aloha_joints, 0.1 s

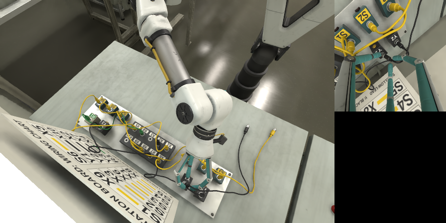R joints 98 38 -107 90 -114 51 -134, 716 -102 98, 58 12 -80, 76 27 59, 33, tips 0 -37 200, 13 7 200, -13 8 200. Torso joints 388. Base. Camera 771 -139 688, -40 -22 -89, -46 89 -2
[1.706, 0.656, -1.872, 1.570, -1.993, 0.888, -2.335, 0.19, 0.000, -0.037, 0.200, 0.013, 0.007, 0.200, -0.013, 0.008, 0.200, 0.388, 0.000, 0.000, 0.000]

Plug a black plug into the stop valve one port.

[1.706, 0.657, -1.872, 1.570, -1.993, 0.887, -2.337, 0.19, 0.000, -0.038, 0.200, 0.013, 0.008, 0.200, -0.014, 0.008, 0.200, 0.388, 0.000, 0.000, 0.000]
